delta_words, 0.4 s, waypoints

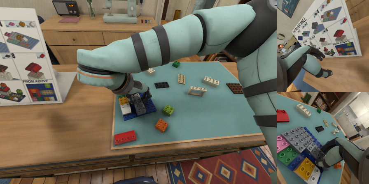R 12 306 213, 0 100 -2, 93 0 36, 27, tips 13 19 104, 17 59 105, 3 59 105. L -356 196 138, 0 100 0, 74 0 -67, 44, tips 12 -11 104, 18 -67 105, 3 -67 105. Base. Head -9 32. Camera 347, 4 77 64, 100 -5 0

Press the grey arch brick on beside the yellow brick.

R left 1 down 4 tipaway 0 close 14t501512497i501493499m500496499 L right 0 tipaway 0 open 1t500500500i500500500m500500500 B500501500
